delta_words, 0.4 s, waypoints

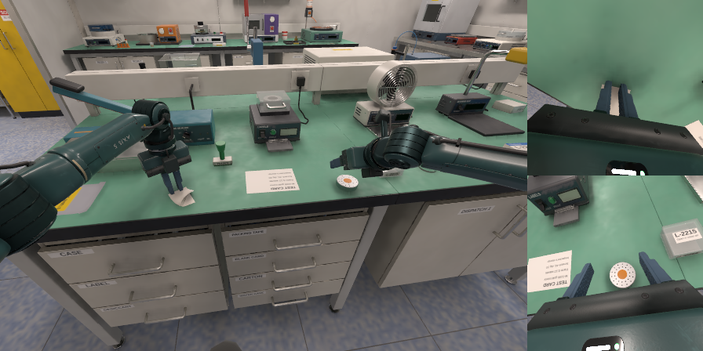R 232 343 513, -11 66 75, 99 0 14, 81. L -244 405 485, 2 100 0, 78 -1 62, 14. Head -8 37. Camera 1268, 0 60 80, 100 0 0

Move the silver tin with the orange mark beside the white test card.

R right 8 down 2 near 29 tipaway 0 L left 2 down 10 away 1 tipaway 0
